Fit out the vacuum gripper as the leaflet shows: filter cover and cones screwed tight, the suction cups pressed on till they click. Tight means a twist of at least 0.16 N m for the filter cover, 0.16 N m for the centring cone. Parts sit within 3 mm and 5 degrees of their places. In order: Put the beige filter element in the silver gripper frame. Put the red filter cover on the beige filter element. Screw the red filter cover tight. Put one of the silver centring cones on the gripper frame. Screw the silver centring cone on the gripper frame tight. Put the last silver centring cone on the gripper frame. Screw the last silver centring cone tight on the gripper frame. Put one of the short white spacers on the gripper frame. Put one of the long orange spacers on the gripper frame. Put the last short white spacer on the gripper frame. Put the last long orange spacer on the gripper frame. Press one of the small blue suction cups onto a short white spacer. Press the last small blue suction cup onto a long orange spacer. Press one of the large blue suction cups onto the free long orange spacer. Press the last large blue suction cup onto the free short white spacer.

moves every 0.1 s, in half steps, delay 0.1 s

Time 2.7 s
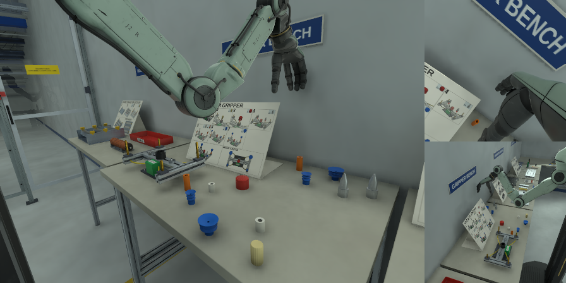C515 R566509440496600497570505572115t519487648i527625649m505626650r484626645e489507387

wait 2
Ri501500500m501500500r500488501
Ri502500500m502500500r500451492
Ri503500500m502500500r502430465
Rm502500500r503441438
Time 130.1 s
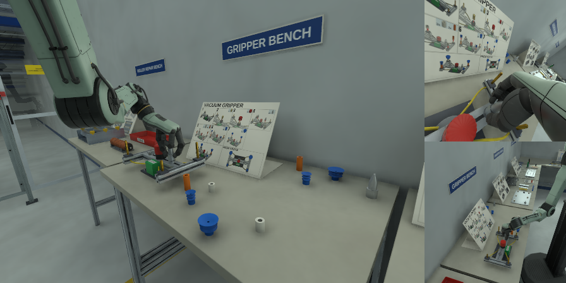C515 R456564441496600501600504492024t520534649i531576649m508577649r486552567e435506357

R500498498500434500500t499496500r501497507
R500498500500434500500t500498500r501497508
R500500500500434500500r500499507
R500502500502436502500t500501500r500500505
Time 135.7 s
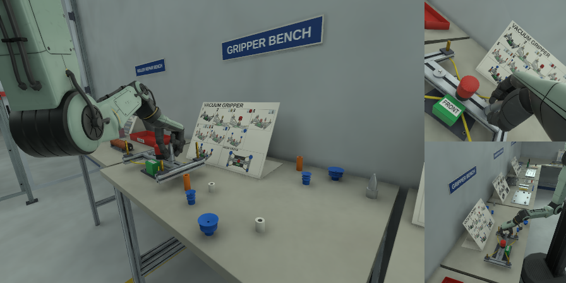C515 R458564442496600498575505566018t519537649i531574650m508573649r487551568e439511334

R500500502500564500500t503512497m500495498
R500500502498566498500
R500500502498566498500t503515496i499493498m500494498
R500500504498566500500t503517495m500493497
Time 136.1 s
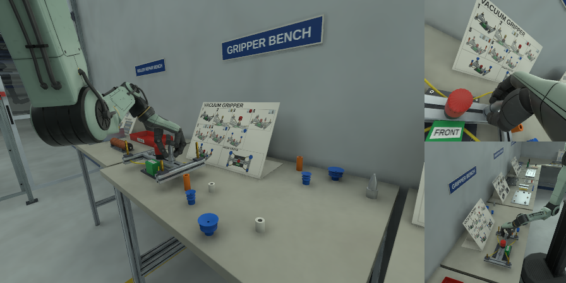C515 R457564441495600501598505522018t519537648i530575650m508573649r487551568e436509347

R500500504498566500500
R500502502498564500500
R502500502498556500500
R502500502498532498500
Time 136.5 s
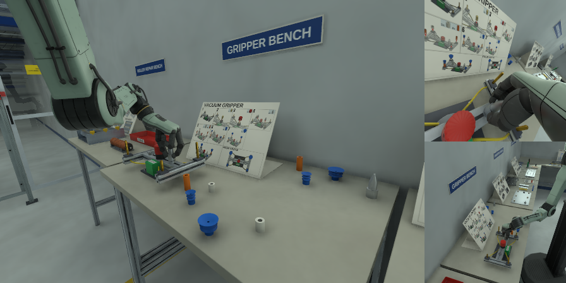C515 R456564441496600503597505475018t519537648i531574649m508572649r487551568e434504362

hold
R502500502500502500500
hold
hold
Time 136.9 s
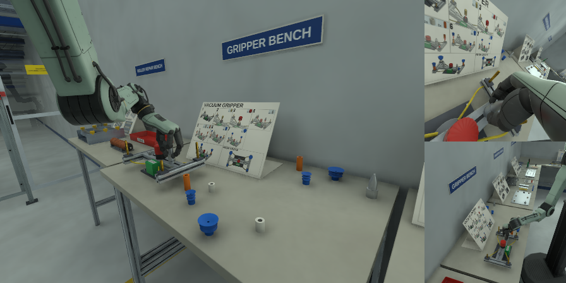C515 R455564441496600503595504470018t519537648i531574649m508572649r487551568e434503363

Rt502511498i499496499m500496499
R502500502500498500500t500502500i500499500m500499500
Rt500499500i500501500m500501500
R502500502500494500500
R502502502498470500500i500501500m500501500
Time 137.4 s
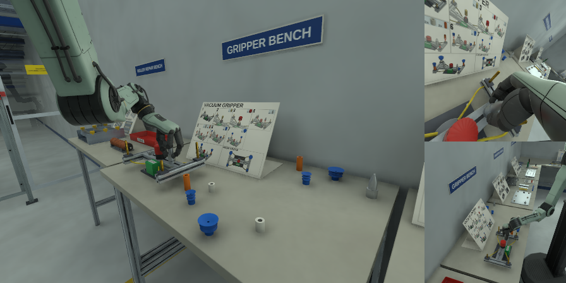C515 R456564441496600503596505473021t519534649i531575650m508574649r487551568e434504362

R500502502498446500500t501500500i500502500m500501500
R500500498500436500500t501497500i500504500m500504500
R500498498502434500500t500496499m500505499
R500500498502434500500
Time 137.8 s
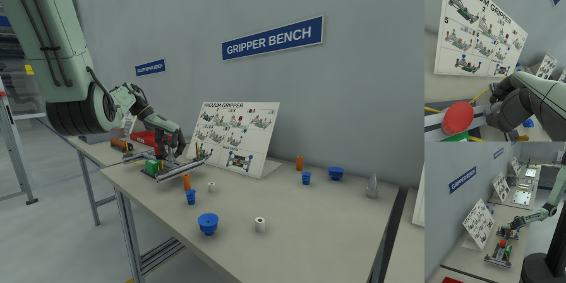C515 R457564441495600500598505518028t519532649i531579650m508578649r487551568e436508349

R500502498502434500500t500499500i500501500m500503500r500498504
R500500500500434500500i500501500r500497507
R500500500500434502500i500501500r500497508
R500500500502434502500i500501500r500499507
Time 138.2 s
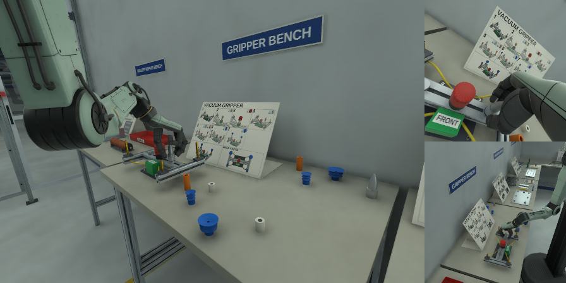C515 R457564443496600497577506564031t519531649i531580650m508580649r487548574e438511336

R500500500502436500500r500500505
R500500498502440500500m501501501
R500500498502444502500
R500500500500446502500r500500501
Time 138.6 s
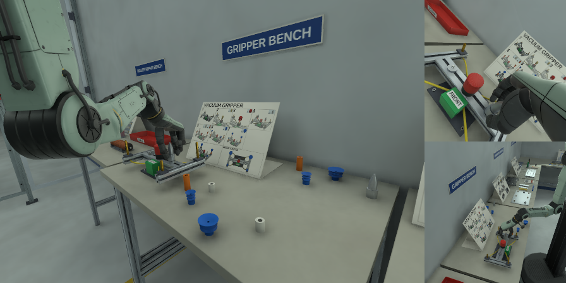C515 R457564444497600495540505592031t519531649i531581650m508581650r487548579e439511329

R500500502500448502500
R500500502502448502500
R502500500502446502500
R502500500500446500500
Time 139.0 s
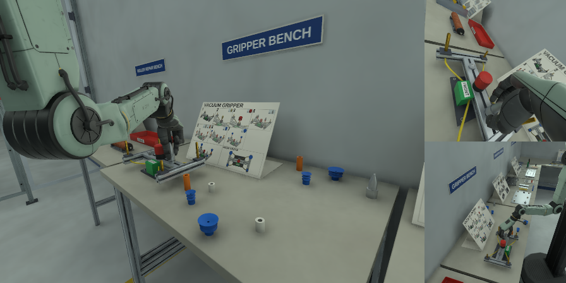C515 R457564445499600495499505600032t519531649i531581650m509582650r487548580e440511330

R500502500498444500500
R500502500500442500500
R502500500500438502500
R500500500498436502500
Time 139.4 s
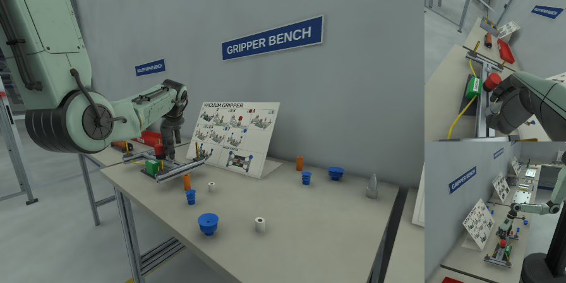C515 R456564446501600495456505589032t519531649i531581650m509582650r487548580e444510337

R500500500498436500500
R500500500498434500500
R500500500498434500500
R500500500498434500500
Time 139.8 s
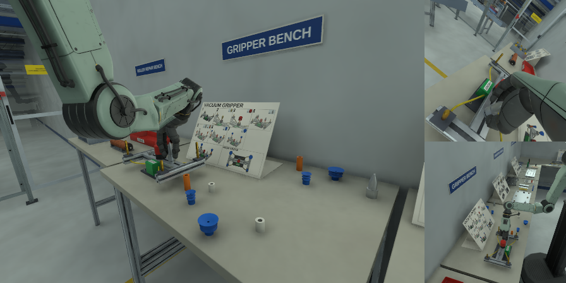C515 R455564446504600497418505557032t519531649i531581650m509582650r487548580e450507350

R500500500498434500500
R500498500498434500500
R500498500496446500500
R500498500496474500500
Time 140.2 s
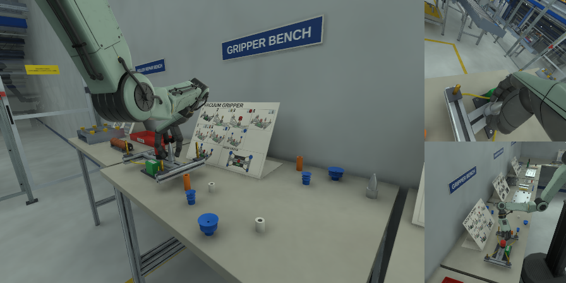C515 R453564446505600499401505513032t519531649i531581650m509582650r487548580e455502364

R500500500498494500500
R500500498
hold
Rt500503500i500498500m500496500
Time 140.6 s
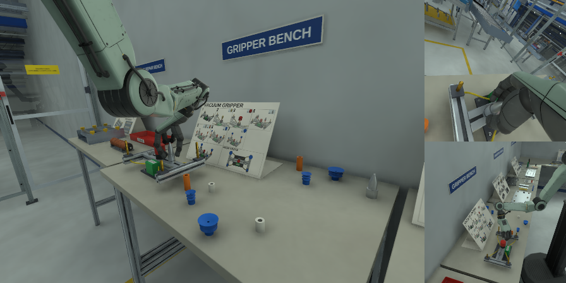C515 R453564446505600498401505510032t519531649i531581650m509582650r487548580e455501365

Rt500505500i500496500m500494500
Rm500494500
R500500500500502500500t500499500i500496500m500496500
Rt500502499i499500500m500499499
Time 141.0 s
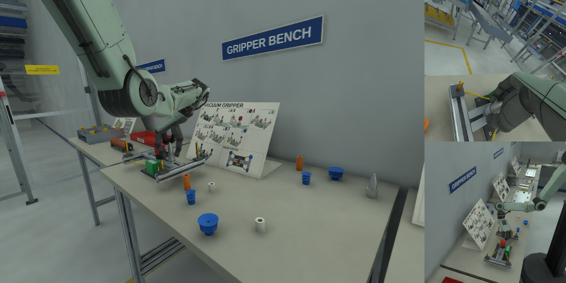C515 R454564446505600498401505511024t519533649i531577650m509575650r487548580e455501365

R500500498500502500500t501513497i499496499m499495498r500500498
R500500500500514500500t502525492i499490497m499489495r500500496
R500500500500540500500t504533488i499486495m499485493
R498500500500560500500r500500496
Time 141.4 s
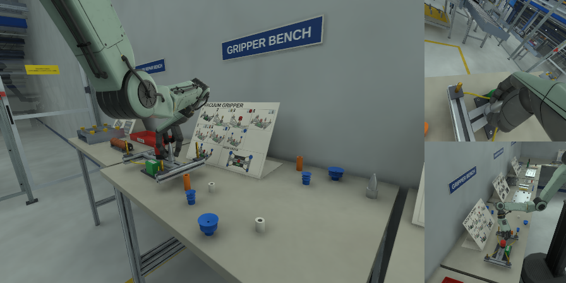C515 R454564446504600497403505525018t520537648i531574649m508573649r487548576e454503361

R498498498500566500500t503530489i498487496m499486494r500500497
R498498498502568500500t503529489i498488496r500500497
R498498500502568500500t503527491i498489497m499487495r500501497
R498500500502566500500t503524492i498491497m500488495r500501497
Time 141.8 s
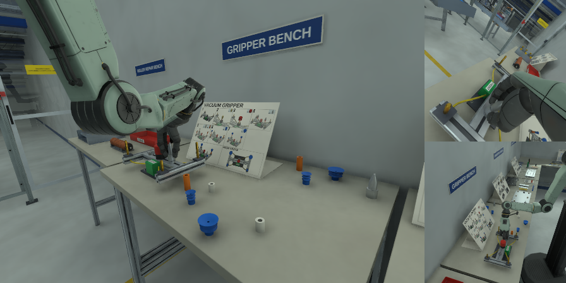C515 R456564446502600495428505569017t519537648i531573649m507573649r487549572e448509346

R498500500502566500500t503522493i498492497m500490496r500501497
R498500500500566498500t503520494i498493497m500491496r500501497
R498500500500564498500t503518495i498494498m500492497
R498500500502560500500t503517495r500501498
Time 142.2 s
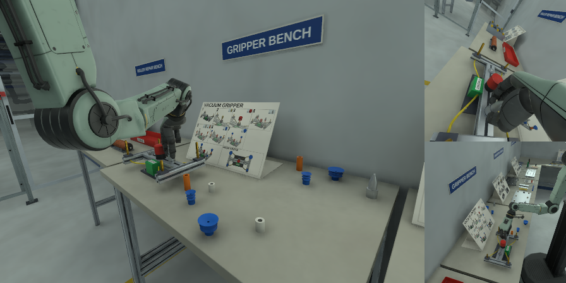C515 R457564445500600494470506595018t519537648i530574649m508573649r487550569e443511335

R498500500502558500500t503518494r500502499
R498500500502556500500i499493498
R498500500502554498500t502519494i499492498m500491496
R498500502500554498500t502521494m500490496
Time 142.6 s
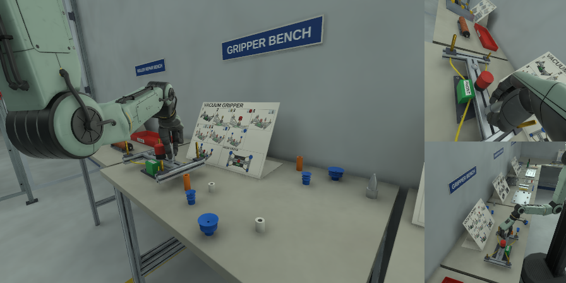C515 R457564444498600495512505599018t519537648i531574649m508573649r487552568e440511329

R498500502500554500500i498491498
R500500502500554500500i498492497
R500500500500556500500t503520494m499491496
R500502502500560498500t503518495i499493498
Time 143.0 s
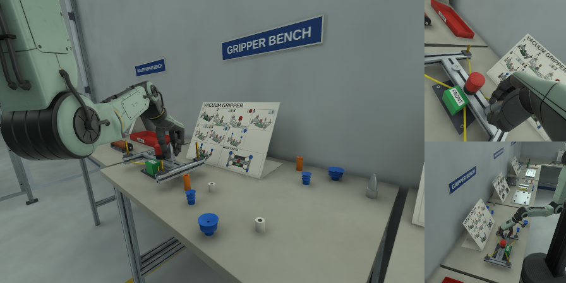C515 R458564443496600497552505585018t519537648i530574649m508573649r487552568e439511330

R500502502500562498500t502517495m499492497
R500500502500564500500m500492497
R500502502498566500500
R500502502498566498500
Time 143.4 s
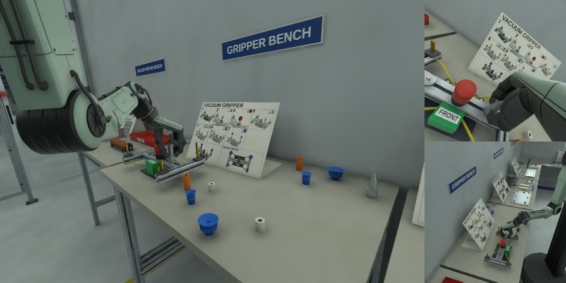C515 R457564442495600499586505551018t519537648i530574649m508573649r487552568e438510339

R500502500498566498500t502516495i499494498
R500502500498566500500m500493497
R502502500498566500500t502515496
R502502500498566500500
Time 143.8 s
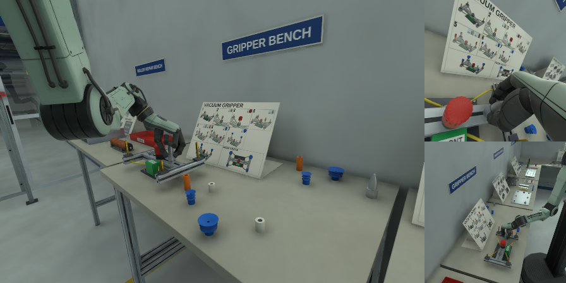C515 R456564441495600502600505502018t519537648i531574649m508573649r487552568e435507353

R502502500498564500500t502517495m500492497
R502502500498544500500
hold
hold
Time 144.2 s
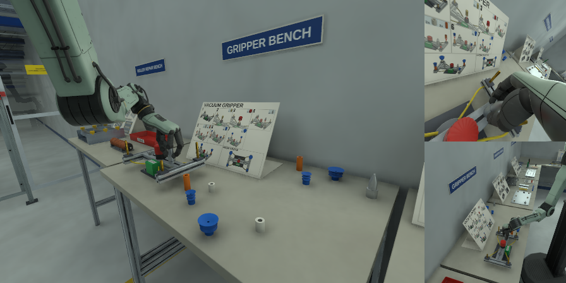C515 R456564441496600503595504471018t519536648i531574649m508573649r487552568e434504363

Rt503515496m499493497
Rt501506498i499498499m500497499
Rt499500500i500501500m500501500
R502502500500494500500t500499500
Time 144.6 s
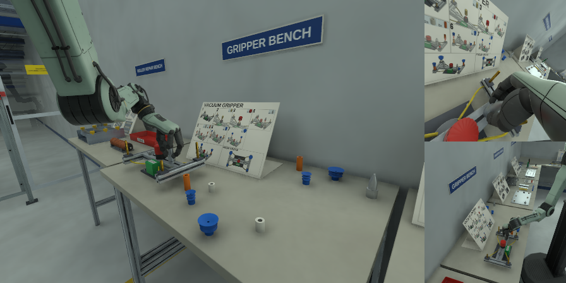C515 R456564441496600503596504471020t519535648i530575649m508574649r487552568e434503363

R500500500500470500500i500501500m500501500
R500500498500446500500t500500499i500501500m500501500
R500500498500434500500t500499500i500503500m500502500
R500500500500432500500t499497500i500504500m500504500
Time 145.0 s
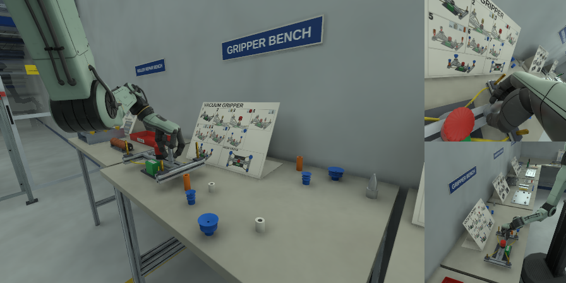C515 R457564441495600500600505505024t519534648i531576649m508576650r487552568e435507353

R502500500500434500500t499497500i500503500
R500500500502434500500t500498500m500503500r500499502
R500500500502434502500i500501500m500503500r500498506
R500500500502434502500r500497508
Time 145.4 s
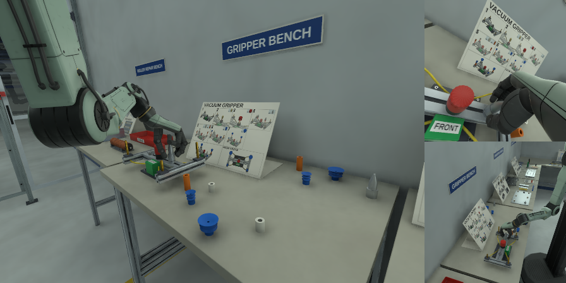C515 R457564442495600497584505553030t519531648i531579649m508580650r487551570e438510339

R500498500502436500500i500501500r500498508
R500500500502438500500r500499506
R500500500502440502500
R500500500502444502500
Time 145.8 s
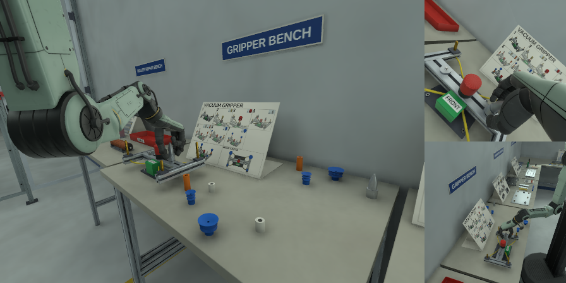C515 R458564443497600496550505587031t519531648i531580649m508581650r487549579e439511330

R500500500502446500500r500500501
R500498500500446500500i500501500
R500498500500446502500
R500500502500446502500
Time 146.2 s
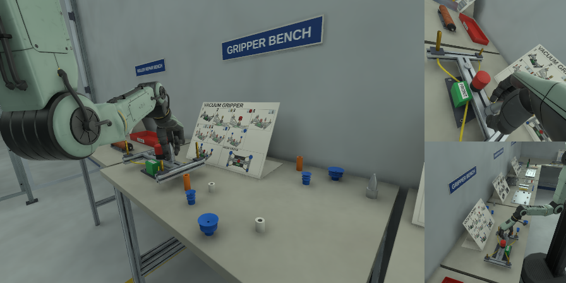C515 R457564444499600495510505599032t519531648i531581649m508581650r487549580e440511329

R502500502500446502500
R502500500500444502500
R500502500500442500500
R500500502500440500500
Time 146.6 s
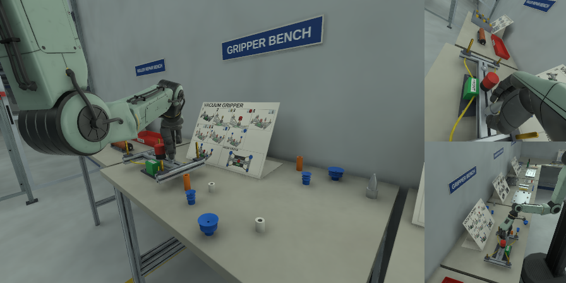C515 R457564445501600495467505594032t519531648i531581649m508581650r487549580e443511335

R500500500498438502500
R502500500498434502500
R500500500498434500500
R500500500498434500500
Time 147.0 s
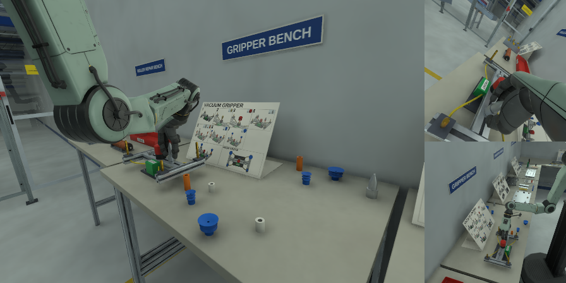C515 R455564446503600496426505567032t519531648i531581649m508581650r487549580e448508347

R500500498498434500500
R500500498498434500500
R500500500498434500500
R500500500498444500500
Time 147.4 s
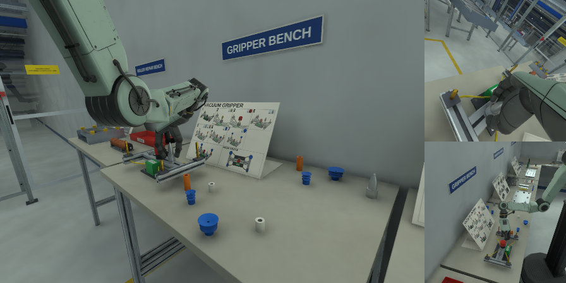C515 R454564446505600499403505522032t519531648i531581649m508581650r487549580e454503361

R500498500496470500500
hold
hold
Ri500501500m500499500
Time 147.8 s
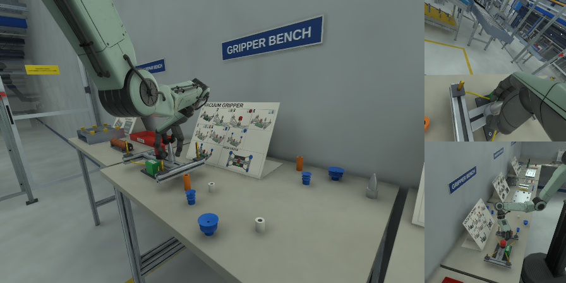C515 R453564446505600498400505509032t519531648i531581649m508581650r487549580e455501365

R500502500t501504500i500498500m500496500
Ri500497500
Rt500504500m500495500
R500498500500502500500t500499500i500497500m500496500
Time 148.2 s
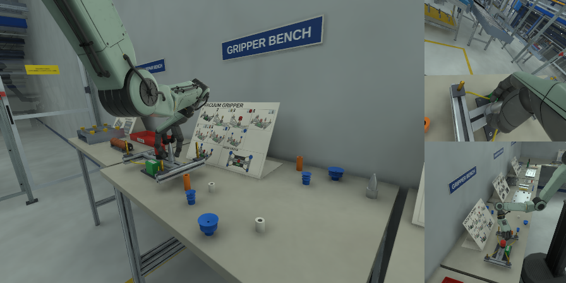C515 R454565446505600498401505509025t520534648i531579649m508577650r487549580e455501365

R500498500500508500500
R500500500500530500500i500497501m500498500
R500502500500554500500i500497501m500501500
R500502498502564500500i500501500m500499500
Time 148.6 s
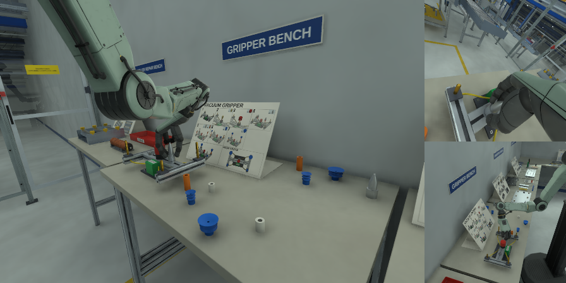C515 R454565446504600496405505531024t519532648i531576650m508575650r487549580e453504359

R500500496502566500500t501513497i499496498m500493498r500500498
R500500498502568500500t502526493i498490496m499487495r500500496
R500502500500568500500t503533488i498485495m499483492
R500500500500566498500r500500496
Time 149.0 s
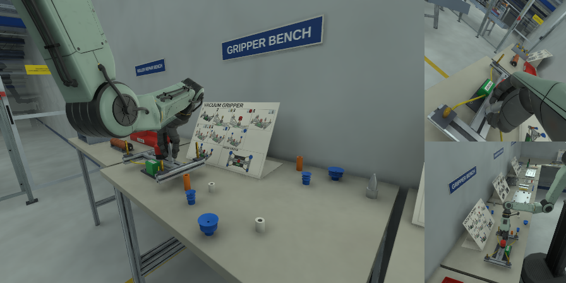C515 R455565446502600495433505574018t519537648i530573649m508574650r487549576e447509345

R500500500502566498500t503529489m499483492r500500497
R500500500502564500500t503527490i498488496m499483493r500500497
R500500500502562500500t503524492i499490497m499485494r500501497
R500500500502558498500t502521493i499492498m499487495r500501497
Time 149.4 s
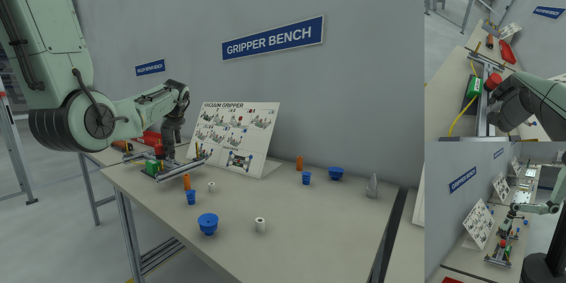C515 R457565445499600495476505597018t520537648i531573649m509574650r487549572e442511333

R500500500500556498500t502519494i499493498m498488495r500501497
R500500500500554500500t501517495i498494498m499489495r500501497
R500500500500554500500t501515496
R500500502500554498500t501514496i499495498m500490496r500501498
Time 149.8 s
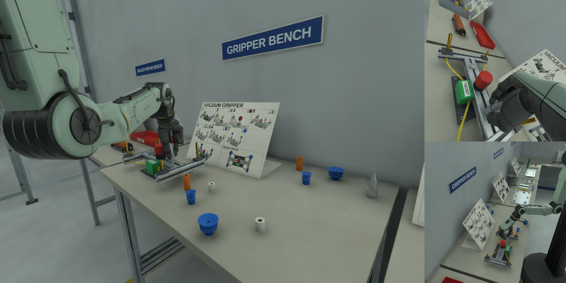C515 R457564444497600495518505598018t520537648i530574649m508574650r487550569e440511328

R500500500500554498500r500501499
R502500500500554500500t501516496
R502500500500556500500t501517495i499493498m499489495
R500500500500560500500t501519494
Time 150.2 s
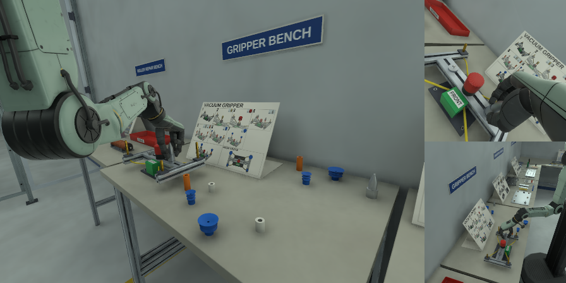C515 R458564443496600497557505582018t520536648i531573649m508574650r487551568e439511330

R502500500500562500500m499489495
R502500500500564500500
R502500500498566498500
R502502500498566498500
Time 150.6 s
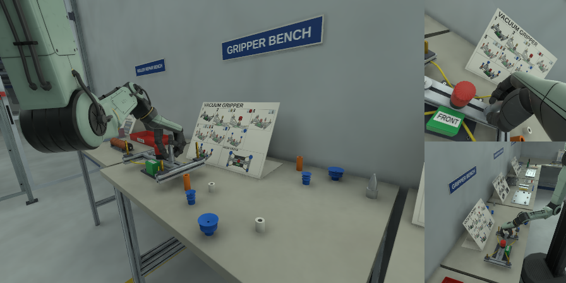C515 R457565442495600500589504545018t520537648i531573649m508573650r487551568e437510340

R502502500498566500500
R502502500498566500500
R502500500498568500500
R502500498498568502500
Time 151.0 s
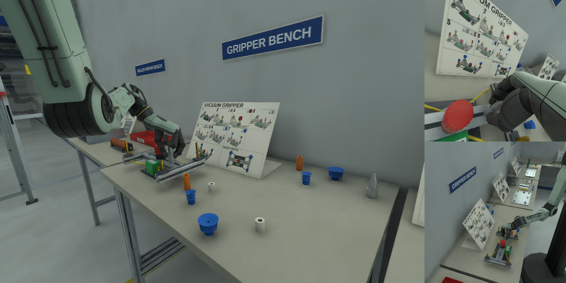C515 R456565441496600503599504488018t520536648i531573649m508573650r487551568e435506356

R502502498498552502500
R502500498498526500500
hold
hold
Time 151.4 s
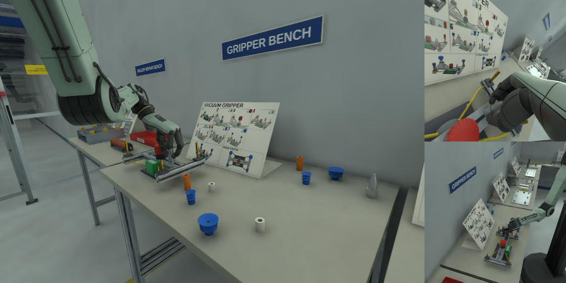C515 R456565441497600503595504470018t520536648i531573649m508573650r487551568e434504363

Rt501515496i499495499m500491497
R502502498t500506499i500498500m500497499
R502502498498498502500t500499500i500501500m500501500
R500502500500492502500
R500502500500470502500i500501500
R500502498500448500500t500500499i500501500m500501500
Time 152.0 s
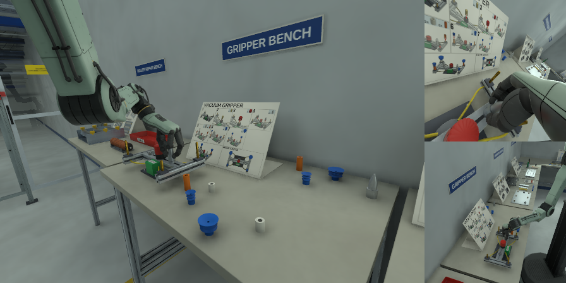C515 R456565441496600502598505480022t520534648i531574649m508575650r487551568e434505360

R500500498500438500500t500498500i500503500m500503500
R500500500500436500500t500497500i500504500m500505500
R500500500500436500500m500503500
R500502500500436502500m500502500r500499502
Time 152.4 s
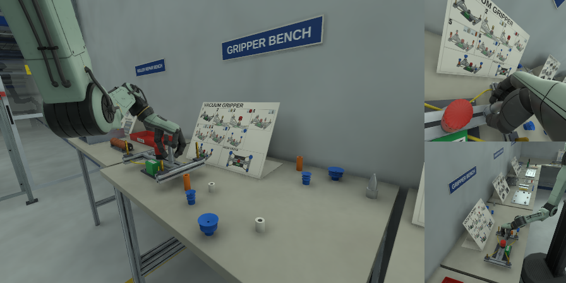C515 R457564441496600499598504521027t520532648i531578649m508578650r487551568e436509346

R500502500502436502500t499500500i500502500m500502500r500498506
R500500500502436500500r500499506
R500500498502436500500r500499507
R500500500502436502500i500501501m500501500r500499506
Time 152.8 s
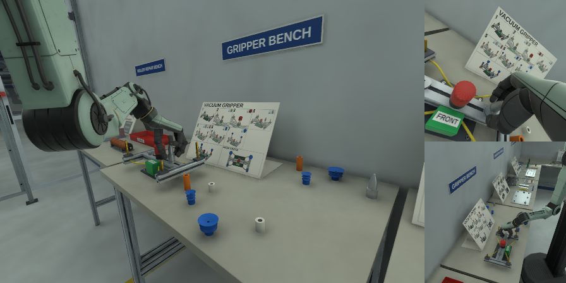C515 R458565443496600497576505565030t519531648i531580649m508581650r487550573e439511334

R500500500502440502500r500499505
R500500500502442502500
R500500500502444502500
R500500500500446500500
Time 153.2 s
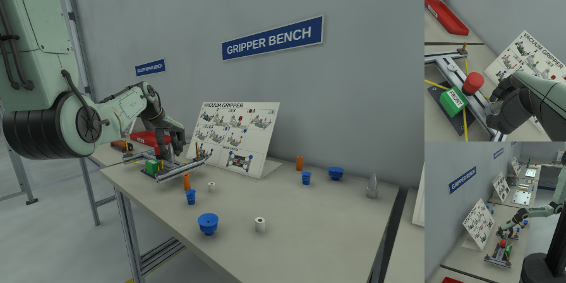C515 R458565444497600495539505592031t519531648i531581650m508581650r487549579e440511328

R500500502500448500500
R500500502502448502500
R502498500502448502500
R502498500500446502500
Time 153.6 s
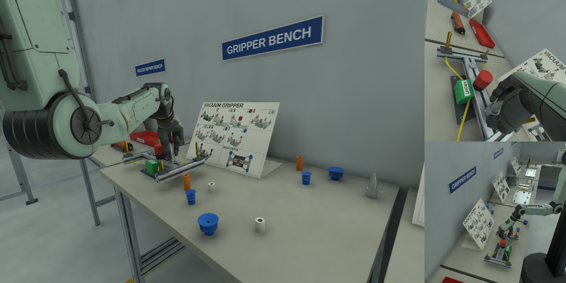C515 R457565445499600495499505600031t519531648i531581650m508581650r487549579e441511330

R500500500498444502500
R500500500498442500500
R500502500500438500500
R500500502500436502500
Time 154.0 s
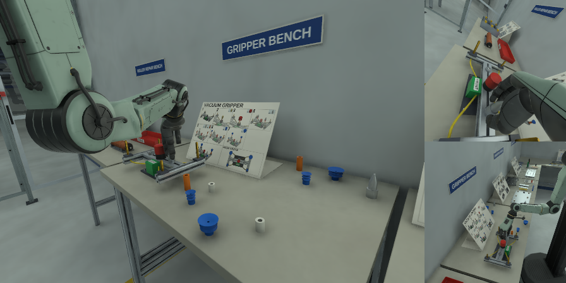C515 R456565446502600495456505590031t519531648i531581650m508581650r487549579e444510338

R500498500498438502500
R500500500498438500500
R500500500498436500500
R500500500498436500500
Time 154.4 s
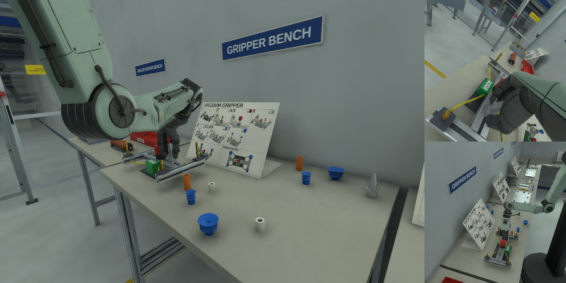C515 R455565446504600497419505558031t519531648i531581650m508581650r487549579e450507351

R500500500498438500500
R500500500498438500500
R500498500498438500500
R500498500498456500500
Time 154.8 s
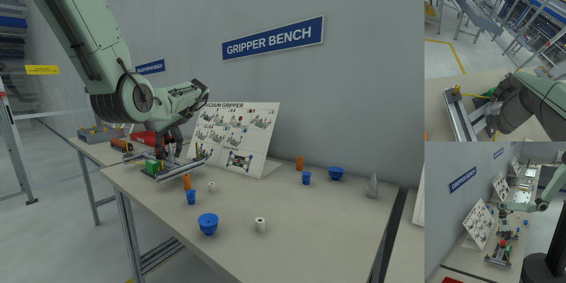C515 R454565446505600499401505514031t519531648i531581650m508581650r487549579e455501365

R500500500498482500500
hold
hold
Ri500498500m500499500
